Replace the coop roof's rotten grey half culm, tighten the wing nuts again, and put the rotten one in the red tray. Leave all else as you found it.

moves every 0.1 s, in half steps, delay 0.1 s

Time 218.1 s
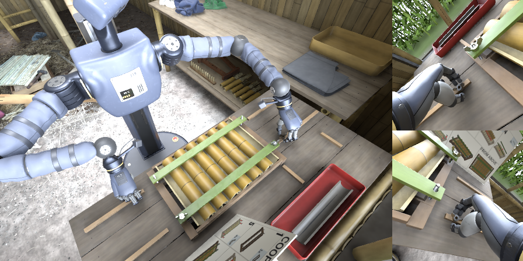C552 R429689323500600500548500412027t515526624i523567626m506568625r490540566l478539560e343622315 L582689385500600500451500587027t514474624i524432625m506432625r490460566l479461559e540634480

Rt500505500i500494500m500495500 Li500506500
Rt500505500i500494500m500495500 Lt500495500i500506500m500505500
Rt500505500i500494500m500495500 Lt500496500i500501500m500505500
Rt500505500i500494500m500495500 Lt500496500m500505500
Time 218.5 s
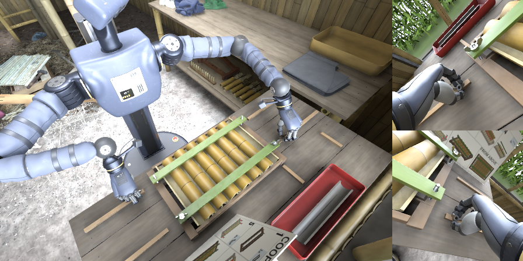C552 R429689323500600500548500412013t515532625i524560626m506561626r490540566l478539560e343622315 L582689385500600500451500587015t515468625i524437626m506439625r490460566l479461559e540634480

Rt500503499i500497499m500499499 Lt500499500i499502499m500501500
Rt501507497i499496498m500497498r500500499l501500499 Lt500496499i499506499m500502499r500500499
Rt502512496i499495497m500495497r500500497l501500497 Lt500493498i499507499m500503498r500500497l500499498
Rt502512496 Lm500504498
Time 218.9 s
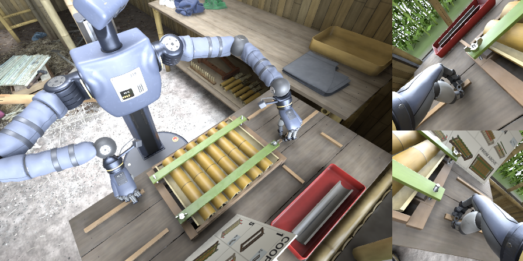C552 R429689323500600500548500412011t515534624i524558626m506560625r490540566l479539559e343622315 L582688385500600500451500587012t515466625i524438626m506440626r490460565l479461559e540634480

Ri499494498m500494498r500500497l501500497 Lt500492497i499506498m500505498r500500497l501500497
Rr500500497 Lt500491497i499507498r500500497l501500498
Rt502510497r500500497l500500498 Lt501491497i499508498m500506498r500500497l500500498
Rr500500497l500500498 Lt501490497r500500497l500500498
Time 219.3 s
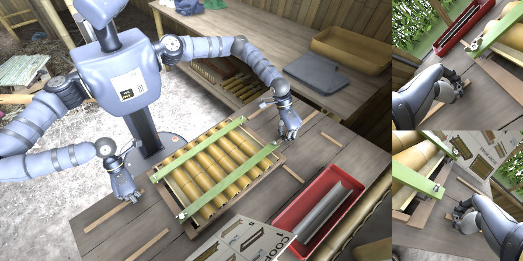C552 R429689323500600500548500412009t515535624i524558625m506560625r490540562l479539556e343622315 L582688385500600500451500587010t515465624i524439626m506440625r490460562l479461556e540634480

hold
R500498500r500501497l500501498 L498500502i499508497r500499497l501499498
R500484500500498500500 L497484503500498500500
R500464502500494500500 L495464503500496500500l500499498e501482506
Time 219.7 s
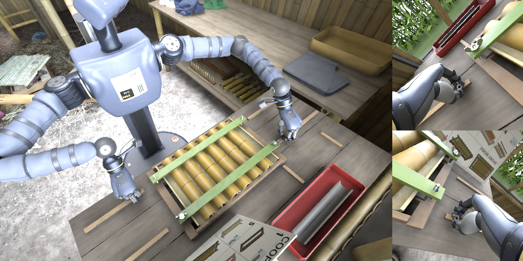C552 R429689323500600500548500413010t515535624i524558625m506560625r491540559l479540553e343622315 L582688385500600500451500587010t515465624i524439626m506440625r491460559l479460554e540634480

R505442503500478500500r499501499l500501499 L483436508500484500500
R512426508500460500500t501506498i499496498m500496498e470456513 L464416514500470500500t502489497r499499499l500499498
R528418514500448500500r500501499l500501499 L435418523500460500500
R547422524500440500500i499496499r500502499 L411430532500454500500
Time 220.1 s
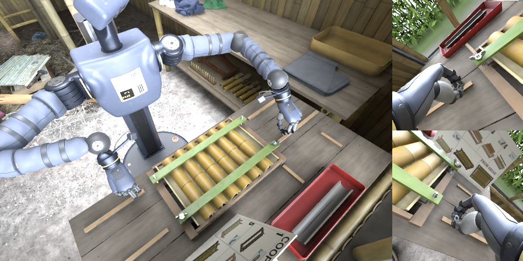C552 R430677324500600500562500421010t515534624i524558625m506560625r490541557l478541552e339616317 L578677387500600500441500580009t514465624i524440626m506441625r490459557l479459552e540629483

R565444533500438500500t502508498 L395450542500452500500r500499499
R574470537500442500500t502510497 L389468544500452500500
R560500531502454500500t502508498 L387486544500454502500
R539520520502466498500t501509497i499495498e527500492 L392498541500456502500
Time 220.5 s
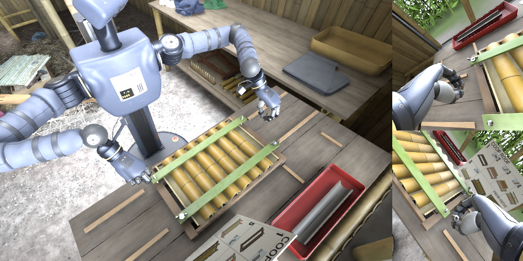C552 R443665330499600500589501455010t516534624i524558626m506560625r490543556l478542551e344609316 L557665395501600500417501555009t515465624i524440626m506442625r490458556l479458551e537624490

R518520508500480498500t501510497m499495498e516506496 L413510534502464502500
Rt501511497i498494498e504504499 L439518522502474502500
L470516511502486502500
R500500500 L491508504
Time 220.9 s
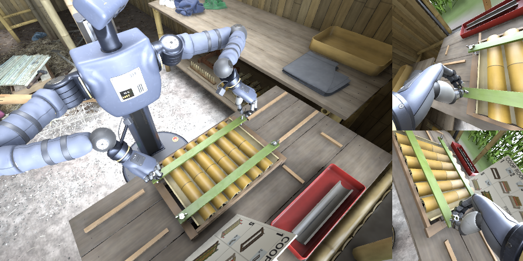C552 R448668333500600500596500471010t515534624i524558625m506560625r490543556l478542551e349610314 L538666402501600499405501531009t515465624i524440626m506442625r490457556l479458551e538626488

Ri499494498 L498502500t503489496
hold
hold
hold
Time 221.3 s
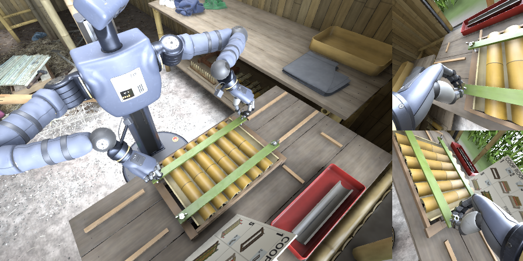C552 R448668333500600500596500471009t515534624i524558625m506560625r490543556l478542551e349610314 L537667403500600500404500529009t515465624i525440626m506442625r490457556l479458551e538626487

R500504500 L502504500
R500508500 L502510500
R500510500 L500512500
R500510500 L500512500
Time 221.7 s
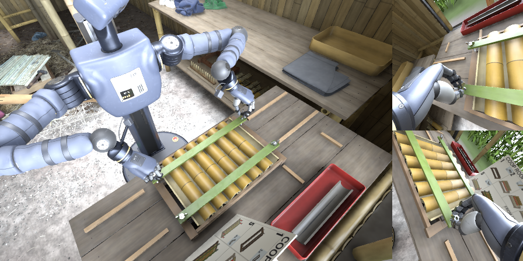C552 R448669333500600500596500471009t515534624i524558625m506560625r490543556l478542551e349610314 L537668403500600500404500529009t516465624i525440626m506442625r490457556l479458551e538627487

hold
L500504502
R500504500
hold
